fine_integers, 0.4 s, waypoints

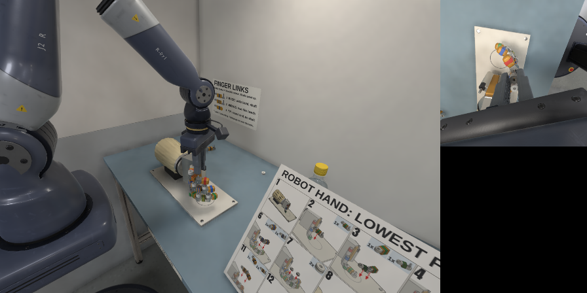R 412 -66 172, 1 0 -100, -91 -42 -1, 14. Base. Camera 121 -472 500, 60 66 -46, 75 -66 3
41222,-6571,17241,-26410,16955,-142,1450,0,0,0

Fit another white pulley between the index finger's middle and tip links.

41050,-6546,16319,-26415,17108,-69,0,-10,72,3
